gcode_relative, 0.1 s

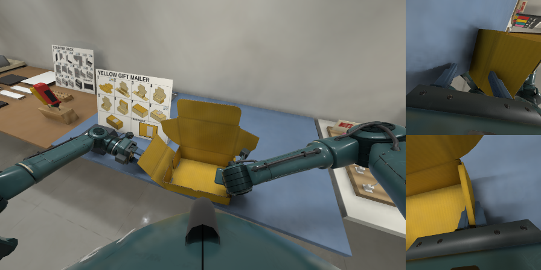R 378 -107 35, 46 -12 -88, -25 -97 0, 9. L 440 211 54, -22 -85 -47, -12 -46 88, 72. Base. Head 0 45. Camera 111 0 539, 71 0 -71, 0 -100 0

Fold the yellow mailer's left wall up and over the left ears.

T1 G91 G1 X0.0 Y-0.3 Z0.0 A0.0 B0.0 C0.0 S0.1
T2 G91 G1 X-2.7 Y-9.7 Z1.3 A-0.2 B0.0 C0.0 S72.1
